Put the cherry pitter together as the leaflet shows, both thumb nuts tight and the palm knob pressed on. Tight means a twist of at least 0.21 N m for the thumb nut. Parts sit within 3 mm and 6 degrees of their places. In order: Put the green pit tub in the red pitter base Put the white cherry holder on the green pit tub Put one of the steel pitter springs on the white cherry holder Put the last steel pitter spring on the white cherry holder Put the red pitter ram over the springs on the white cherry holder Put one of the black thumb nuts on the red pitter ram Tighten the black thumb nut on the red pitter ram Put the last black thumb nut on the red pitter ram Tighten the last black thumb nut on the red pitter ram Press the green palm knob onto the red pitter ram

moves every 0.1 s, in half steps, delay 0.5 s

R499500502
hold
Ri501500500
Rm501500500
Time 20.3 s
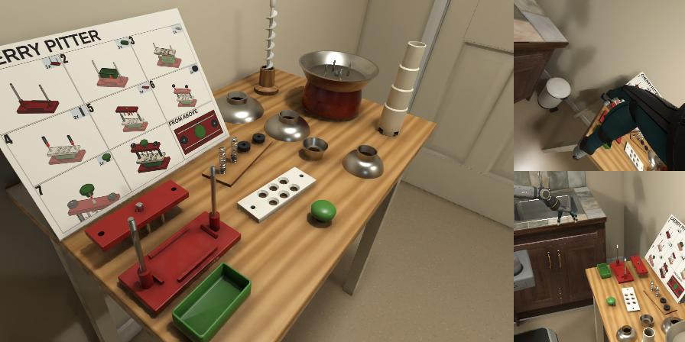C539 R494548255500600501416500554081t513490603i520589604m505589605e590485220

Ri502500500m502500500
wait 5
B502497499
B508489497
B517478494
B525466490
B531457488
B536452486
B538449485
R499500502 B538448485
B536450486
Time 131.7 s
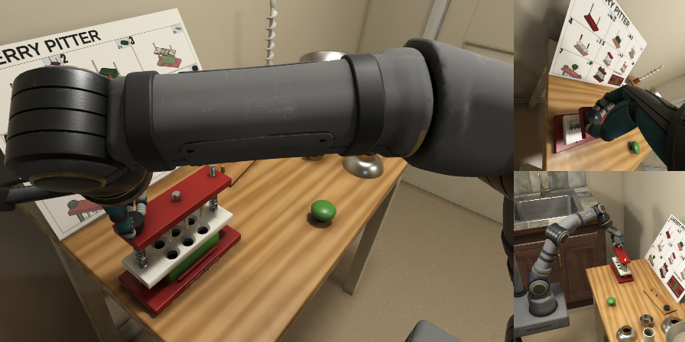C539 R467576323500600499500501600022t513522604i520557606m505556605e549530301

R502498501500388500500t501498500i500502500m500502500
R502496501500370500500t501494500i500506500m500506500
R503498500500366500500t500490500i500509500m500512500
R503498500500370500500m500509500
R502496501499376502500t500494500
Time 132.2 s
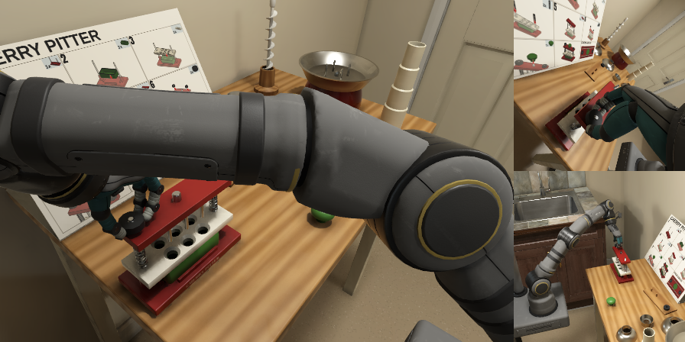C539 R466576323500600499543500590025t512520604i520558605m505558605e538537301

R500496503500382503500
R498494503500390503500e552486496
R496494505500396503500
R496496505499400502500
R498498503499402502500
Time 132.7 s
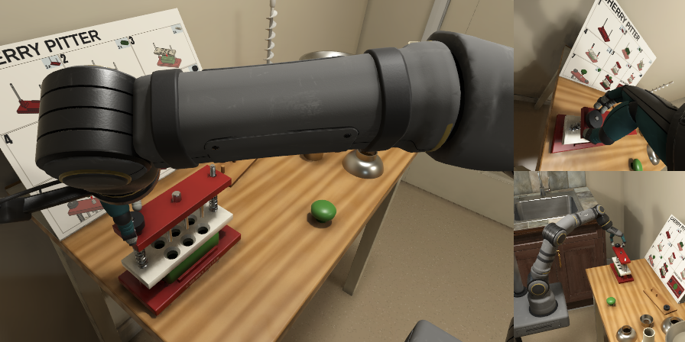C539 R467576322501600500456501590044t512511604i520567605m505569605e561524299

R499498502499400502500
R500498500497396500500
R502498501497390500500e485560625
R502498501497382500500
R502498504497374500500
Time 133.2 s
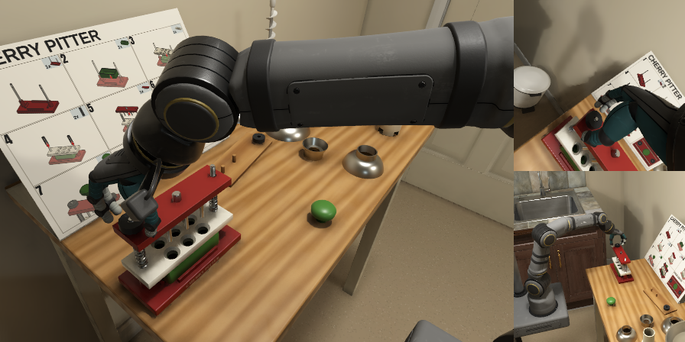C539 R468576323501600501405501532046t512510604i520568605m505569605e569522301

R502500504497370500500
R499504504497372500500
R500504503498382499500t500504500i500497500m500498500
R502506501500418497500t500509500i500492500m500492500
Rt500513500i500488500m500489500
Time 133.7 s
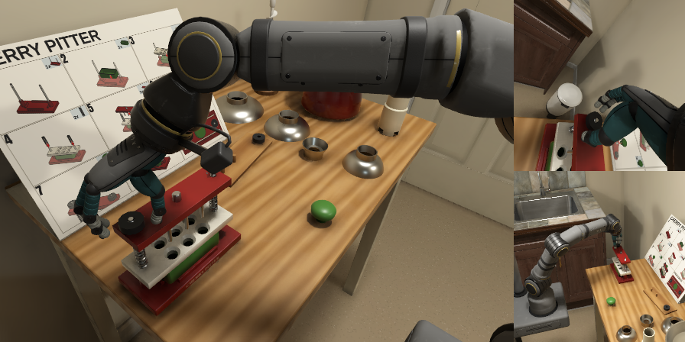C539 R468575323500600502406501465046t512510604i520568605m505569605e567530319

Rt500511500i500488500m500489500
Rt500508500i500494500m500491500
R500500500t500497500i500496500m500496500
R500500500498502499500t501500499m500501500
Rt502514496i499492498m500495498
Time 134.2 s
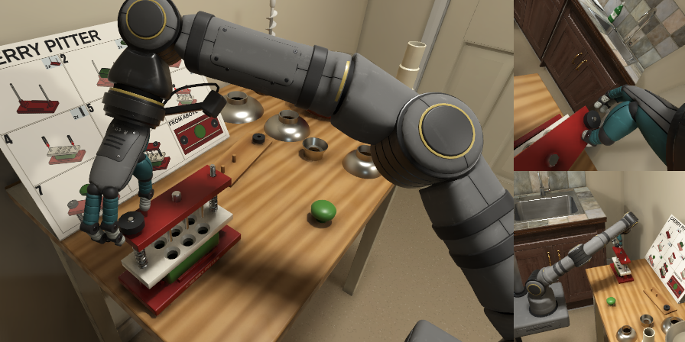C539 R468575324498600500468500405037t512515604i520564605m505565605e544550328

Rt503529490i498487495m500490495
R502500501500500500500t504536485i497482493m499484493
Rt504534485m499486494
Ri497481493m499486494
hold
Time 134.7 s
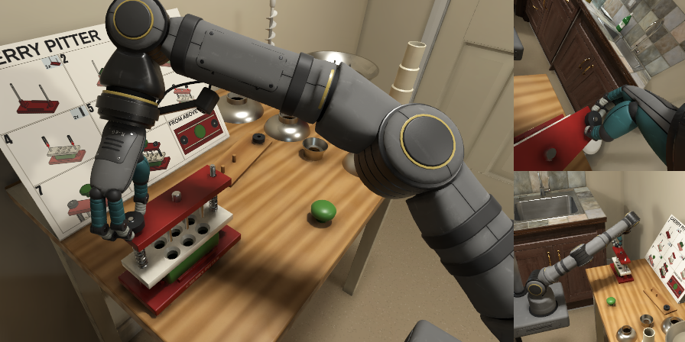C539 R468576324500600500471500404025t512518604i520556606m505557605e544550328

R500498500500520500500t504530488i498483494m501488495
R502498501500556500500t504528489i498484495m501489496
R502498501500594500500t504525490i497485495m501491496
R503498502500616500500t504523492i497487496m500491497
R503500502499624502500t504520494i497489496m499492497e609406453
R502500501499622502500t504518495i498490497m499493498
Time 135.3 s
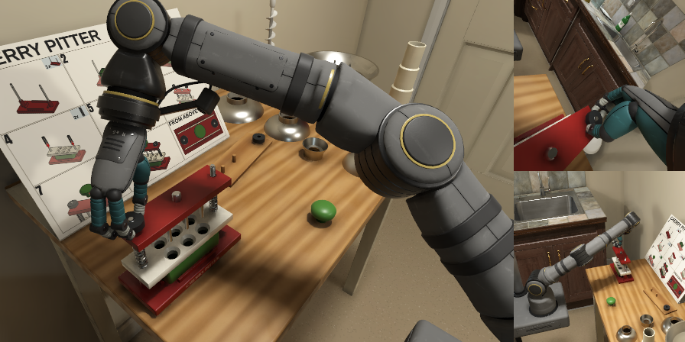C539 R468576324500600500470500405020t512522604i520555605m504554604e544550328

R502500501499614502500t505516495
R500498503500604500500t505516496i498490497m500494498
R500498503500596500500t505517495m500493497
R500498503500588500500t505519494i498488496m500492497
R502498501502584501500t505520494
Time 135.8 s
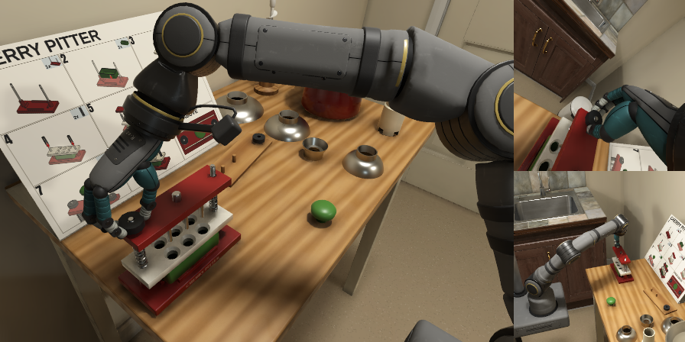C539 R468576323500600500416500445021t510522604i521555605m505556605e562537327

R502496501502580501500t505522493i498486496m500491497
R502496501502580501500t504523492i498486495m500490496
R502498501500582500500
R500498500500588500500
R500498500500596500500m500491496
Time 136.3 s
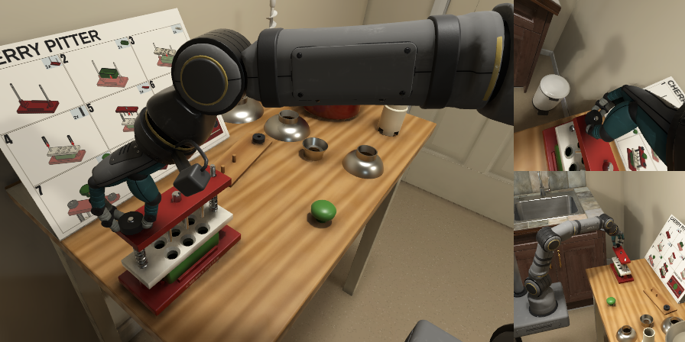C539 R468576323500600500401500514021t512522604i520556605m505555605e569524306

R500498500503604500500t505521493
R502498501503612500500
R500498500503622500500
R500500500503630500500
R500500500503630500500
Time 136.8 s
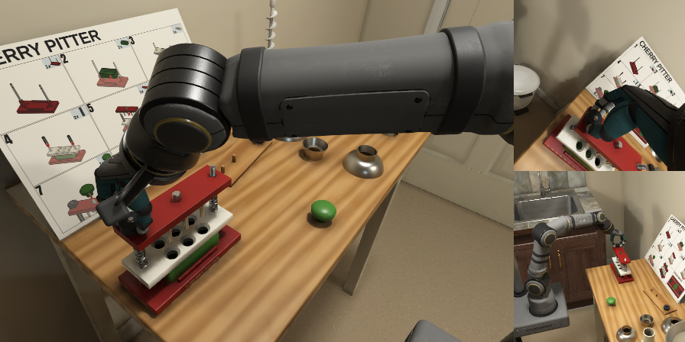C539 R468576323500600499431501572021t511522604i521556605m505555605e565522298

R500500500503626500500e377586502
R500500500501600498500t503511497i498493498m500496498
R502500501501564498500t501500500i500500501m500499500
R502500501501510498500t501499500i500501500m500501500
R500498503501452498500t501499500i500502500m500502500
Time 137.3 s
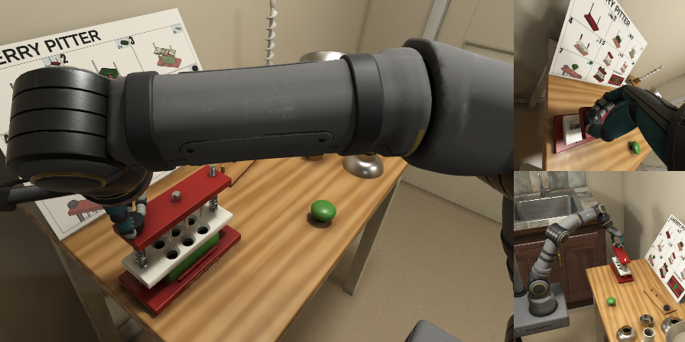C539 R467576323500600499500501600021t512522604i521555605m506555604e552528301

R499498502500406500500t501499500i500502499m500502500
R500496503500378500500t500498500i500503500m500503500
R503496500500368500500t500492500i500508500m500509500
R503498500500366500500t500488500i499510500m500511501
R502498501500372500500m500508501
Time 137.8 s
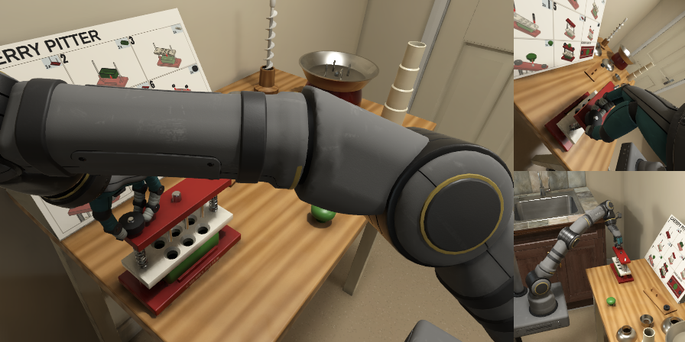C539 R467576323500600500548500588024t511520604i521557606m506556604e535540301

R499496502499378502500t501496500
R499496502500386503500m500501500e561482490
R498494503500392503500
R498496503500398503500t500501500
R498496503499402502500
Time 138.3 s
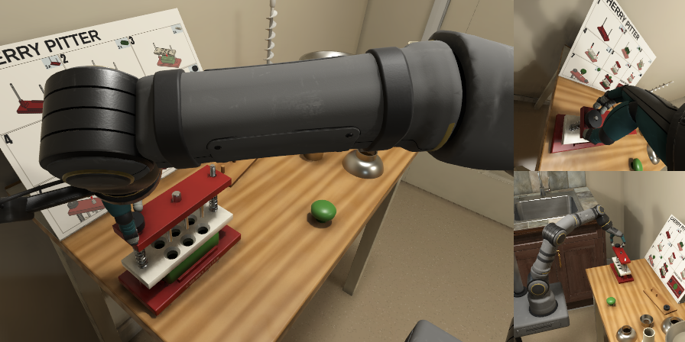C539 R467576323501600500464501593042t512511604i521566605m506566605e556526300

R499498502499402502500
R500496503499398502500
R502496501497392500500
R500496503497386500500
R500498503497378500500
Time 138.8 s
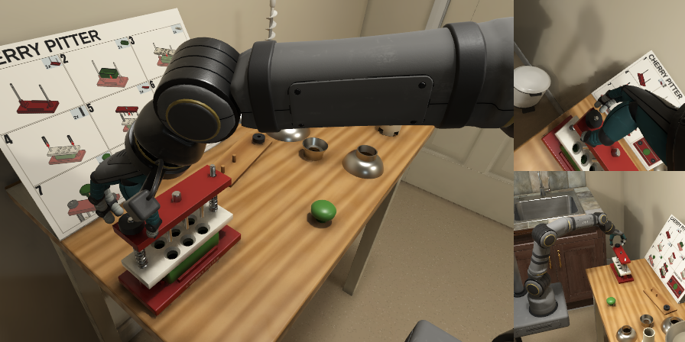C539 R468576323501600501406501533046t513510604i520568605m506568605e569522300

R502500504497372500500
R502502504497370500500
R500504503498374499500
R500504503498400499500t500506500i500494500m500494500
R500506500498438499500t500512500i500489500m500489500
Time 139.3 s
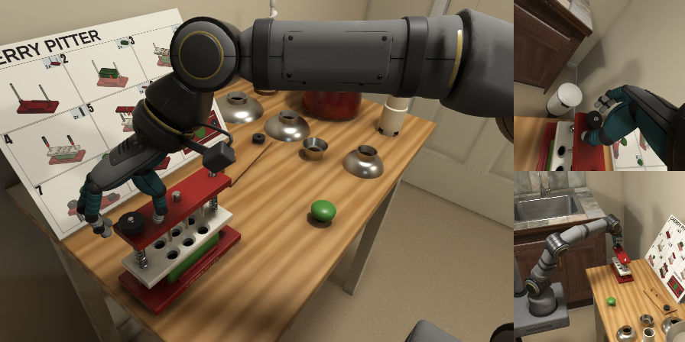C539 R468575323500600501406501465046t513510604i520568605m506568605e568529317

Rt500512500i500488500m500488500
R503500500501494498500t500511500m500492500
Rt500503500i500495500m500497500
Rt500503499i499497499m500496499
Rt502517494i498491497m499490496
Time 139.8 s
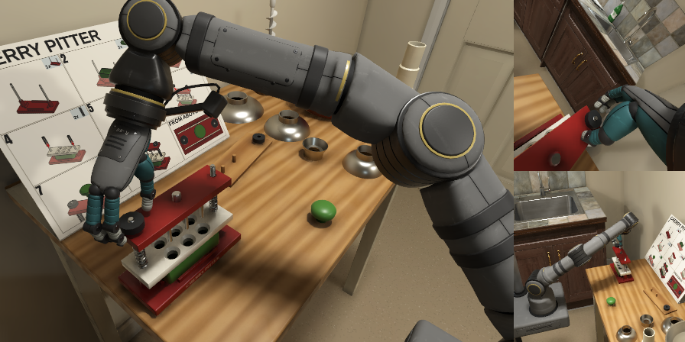C539 R468576324499600500465500406041t513512604i520566605m506566605e548548329

Rt504530488i497485495m499484493
Rt504530488i498485495m499484493
Rt503525491i498486496m500485494
Rt502522492i499488497m500486495
Rm500487495
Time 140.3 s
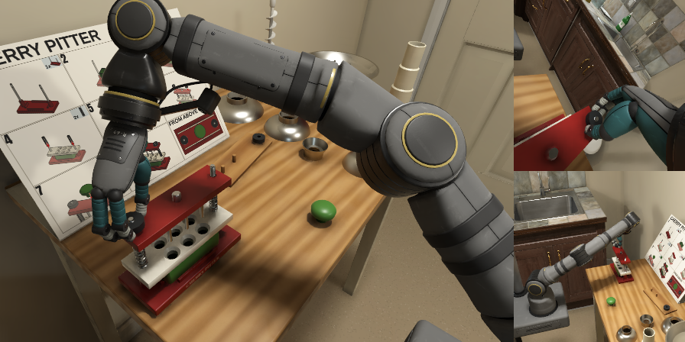C539 R468576324500600500471500404023t512521604i520556605m506557606e544550328

Rt501521493i499489497
Rt501519494i498490497m499489496
Rt501518494i498491497
R503498502t501516495m499490496
Ri499492497
Rt500515496i499492498
Rt501518495i499491498m500489496
Rt501522493i498489497m500487495
Rt502525491i498487496m499486494
R502498501500506500500t501523491i498488496
R502498501500538500500t501522492
R500498500500576500500e588446515
R500496500500608500500t501519493i498490497m500488495
R500498500499622502500t502522492i498489496m501487495
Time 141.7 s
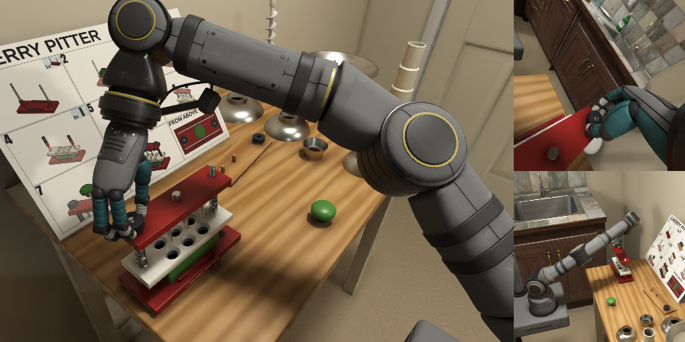C539 R468576324500600500471500404021t513523604i520555605m506557605e544550328

R502498501499624502500
R502498501499618502500
R500498503499610502500m499487495
R500496503499600502500
R500496503500592500500
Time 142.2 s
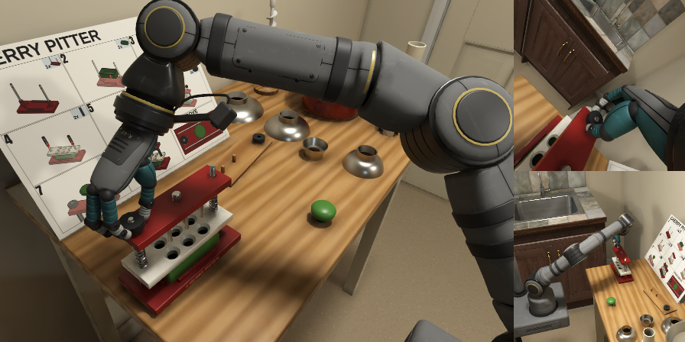C539 R468576323500600501434501425021t513522604i520555605m504557605e555543330

R500496503500586500500
R502496504502582501500t502523492
R502496504502582501500
R502496504502582501500
R502498504500586500500i498488496m500486494
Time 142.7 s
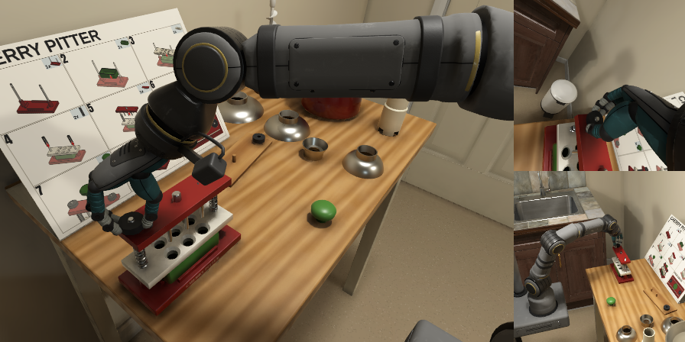C539 R468576323500600500400500501021t512522604i520555605m505557605e570524308

R503498502500592500500
R503498502500600500500
R503498502503608500500
R503498502503618500500
R503498502503626500500
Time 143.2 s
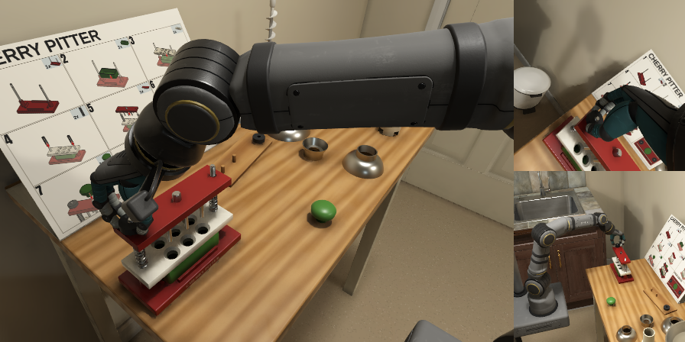C539 R468576322500600500418501557021t513523604i520555605m505557605e567522297

R503498502503632500500e384566517
R504498501501628498500t500520493i498490497m499488495
R504498501501616498500t500513496i499494498m499492497
R504500501501582498500t500504499i500498500m500497499
R506500499501538498500t501500500i500501500m501500500
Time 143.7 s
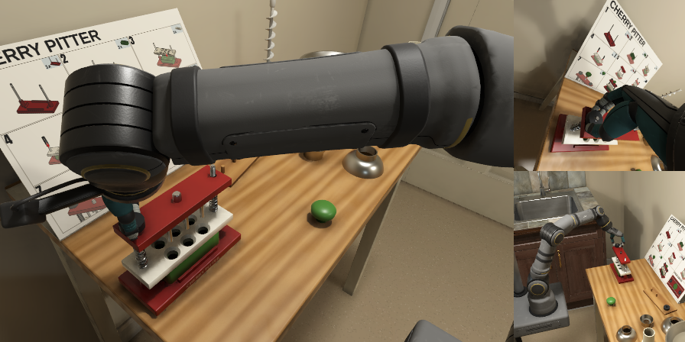C539 R467576322500600499472501596021t513523604i520555605m506557605e558525300

R506498499501478498500t501499500i500502500m500501500
R503498500500426500500t502499500i499502500m500502500
R503496500500388500500t501498500i499502500m500502500
R503498500500374500500t500495500i500506500m500505500e622422502
R504498501500392500500t500489500i500511500m500510500
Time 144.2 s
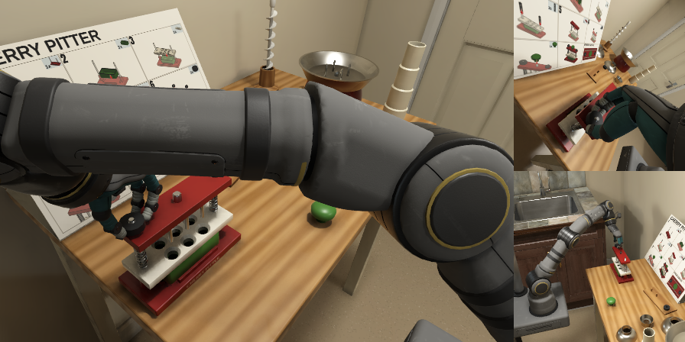C539 R466576323500600500550500587023t512521604i521555605m506558605e536539301

R503500500500418500500t499488500i500509500m499508500
R500498500500440500500t500493500
R500498500500452500500t500499500i500502500
R502498501500456500500
R502498501500454500500
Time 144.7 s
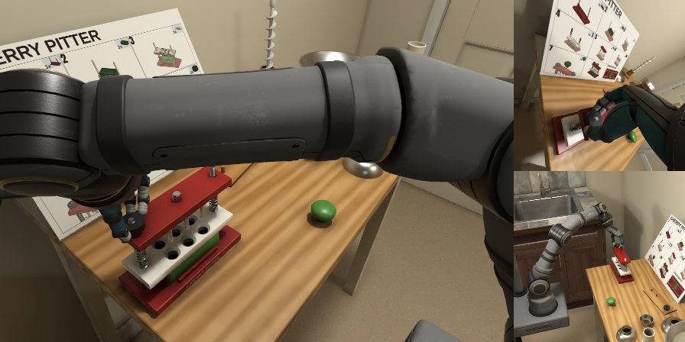C539 R467576323500600500488500599035t513516604i520562605m506563606e552528301

R500498503499434502500
R499498502499414502500
R499498504499402502500
R498496503499400502500
R498496503500400503500e521504533
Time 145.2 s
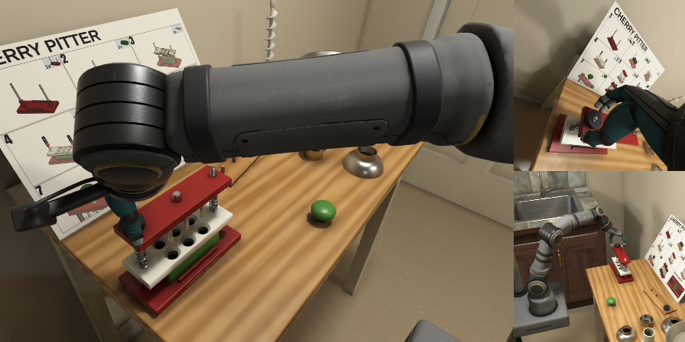C539 R468576322501600500454500589046t513510604i520568605m505568606e560524300

R499498502500402503500
R502500501499400502500
R502500501499396502500
R502500501497388500500e486560628
R502500501499382502500
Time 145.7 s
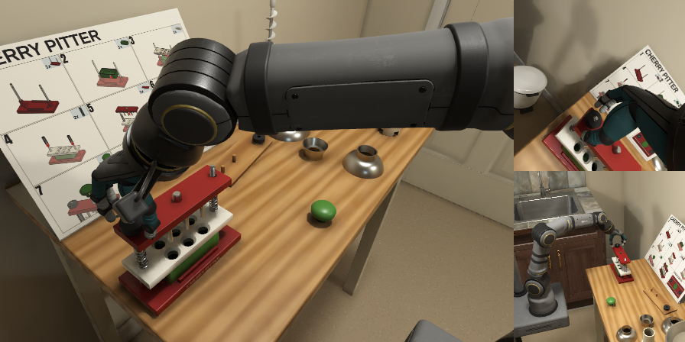C539 R468575323501600500408501539046t513510604i520568605m505568606e569522299

R502500501500374500500
R502502504500370500500
R500504503498372499500
R500504503498382499500t500503500i500497500m500497500
R502506501500418497500t500509500i500491500m500491500
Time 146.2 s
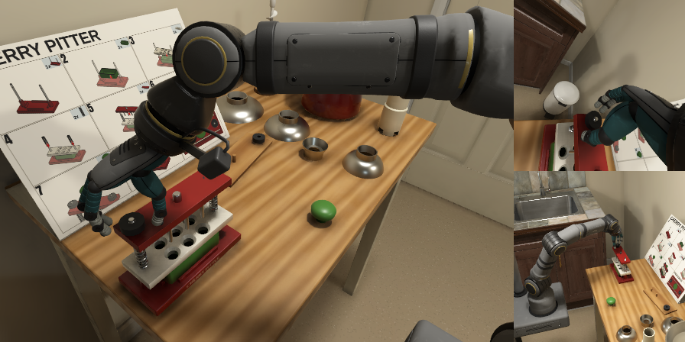C539 R468575323500600501404500473046t513510604i520568605m505568606e569527314

Rt500513500i500488500m500487500
Rt500512500i500488500m500488500
Rt500506500i500495500m500494499
R500500500500502500500t500499500i500499500m500498499
Rt501512497i499494498m500493497
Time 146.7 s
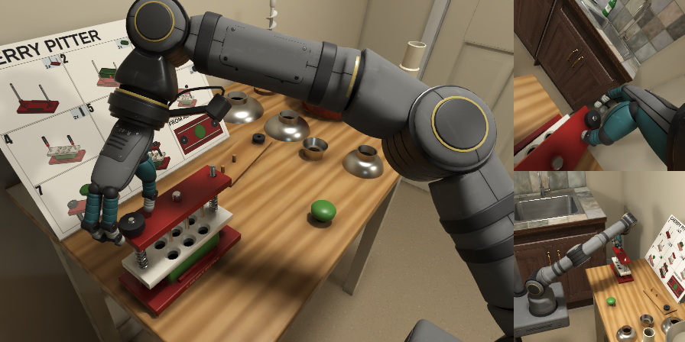C539 R468575324498600500461499408043t513511604i520567605m505567606e551546330

Rt502525491i498488496m500487495
R502498501500500500500t504534485i497483494m499482492
Rt503532485
R500498500t503532485i498483494m499481492
Rt503530486m500482492
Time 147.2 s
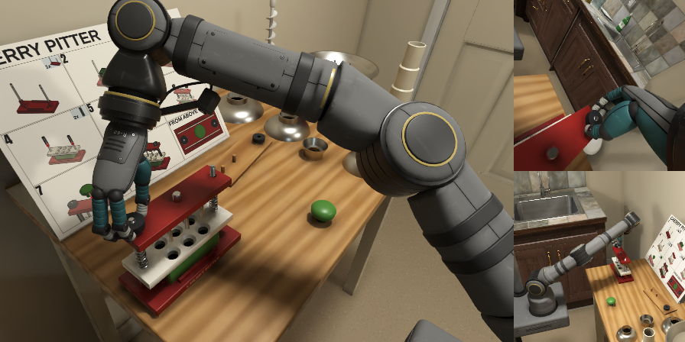C539 R468576324499600500471500404025t513520605i520557606m505557606e544550328

Rt503528488i498485495m500483493
R500498500500522500500t502525490i497488496m500485494
R502498501500558500500t501522492i497489497m500487495
R502498501500594500500t501520493i498490497m501488495e605434509
R502498501500618500500t501519494i499491498m500489496
R500498503500624500500t502517495i499492498m500489496
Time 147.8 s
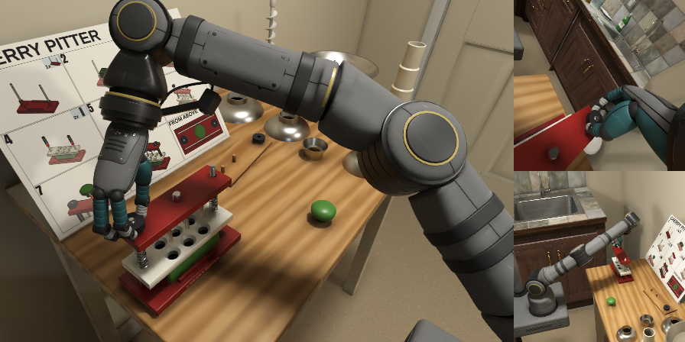C539 R468576324499600500471500404020t514523604i521555605m505556605e545550328

R500498503499622502500t503516495i498493498m499489496
R500498503499614502500i498494498m499490496
R501498506499606502500t507515496i498495498
R501498506500590500500t509516495i498494498m499487495
R501496506500566500500t511519495i498493498m499486495
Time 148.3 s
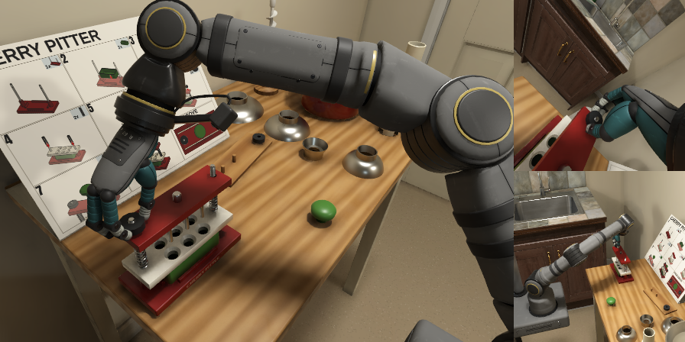C539 R468576323500600501434500425021t511522604i521555605m506557606e558541329

R502500501500480500500t511519494m499485494
Rt511519494i498490497m499487495
Rt512519494
Rm500489496
hold
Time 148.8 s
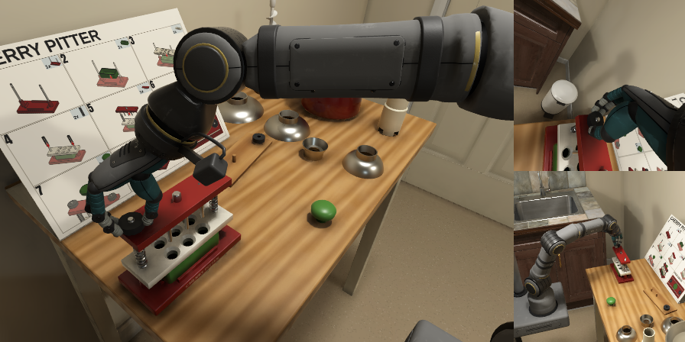C539 R468576322500600500400500493021t507523604i521554605m506558606e570525311

hold
Rt508524492i498487496m500487495
R501500496500502500500t508533485i497482493m499483492
R501500496500504500500t509534484i497481493m499482492
R501500496500508500500t509535484i497480493m499481492
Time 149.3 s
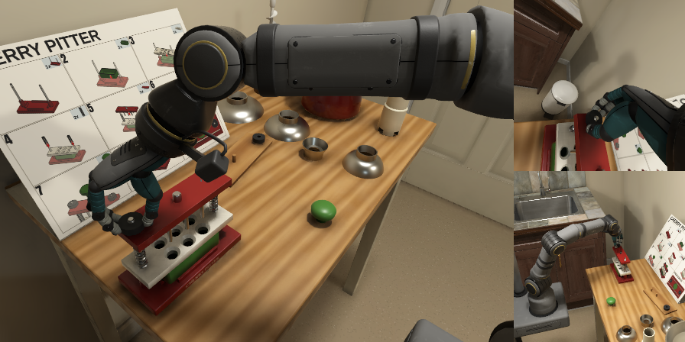C539 R468576323500600500401500485021t512522604i520556605m505556605e569526314

R501498496498518499500m500482492
R501498496498528499500
R501500496500536500500
R501500496500540500500t511533485i496483493m499483492
R504500495500542500500
R502498497500542500500t514531487i496485494m499484493
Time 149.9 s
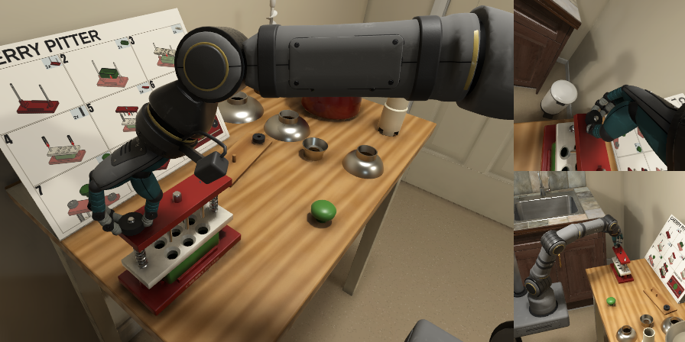C539 R468576323499600500401499488020t511522604i521555605m504554605e569526313

R502498497501542498500t516530488i496486495m501485493
R502498497501542498500t517529488
R502498501500500500500
hold
Rt518529488m498483493
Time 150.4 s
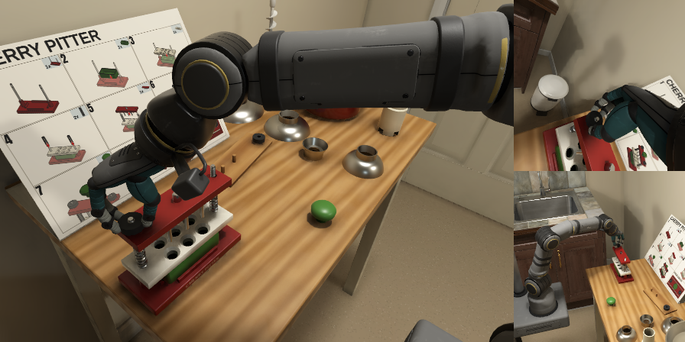C539 R468576323499600500401500513019t506523604i521553605m504555606e570523305

R501500498
hold
Rt515529488m500486493
Rt509514496i499493498m500493497
Rt500499500i501500500m501500500
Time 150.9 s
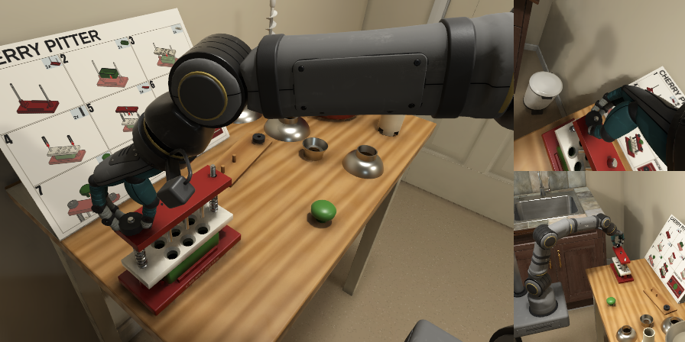C539 R468576323499600500402499521020t509522604i520554605m506555606e569522301

Ri500501500m500501500
Rt501498500i499502500m500501500
R503488500t502498500i499502500m499502500
R502470501t502497500i500503500m499503500
R503458510500502500500t503492500i500509500m500508499
R506460522500504500500t503490500i500512499m501511498
R515474551500510500500t503492500i500509499m501509499
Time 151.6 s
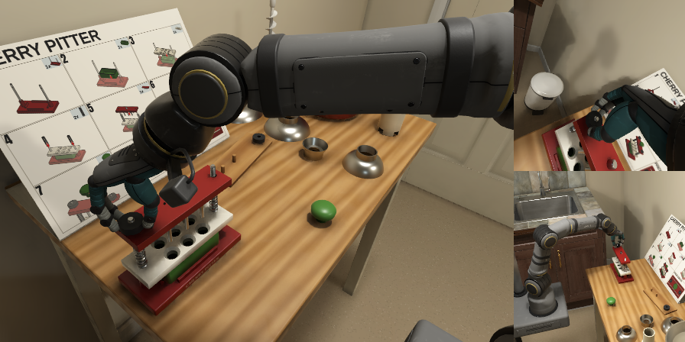C539 R468576323499600500402499521024t507520604i521556606m505557606e569522302

R526486580500516500500i500505500m501504500
R536498610500522500500t501499500
R543506628500526500500
R545512635500528500500
R546512637500528500500e506514546
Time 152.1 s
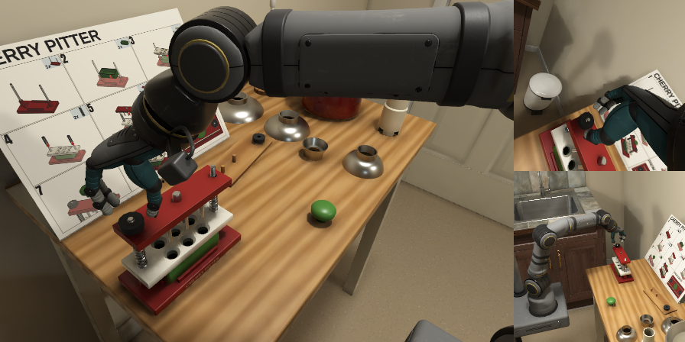C539 R468570324500600500403500523041t511512604i520566605m505566605e570522301

R547516636500528500500e505518551
R549518637500528500500e503520554
R550522635500528500500e500524552
R548526634501528498500e498526553
R550534628501528498500
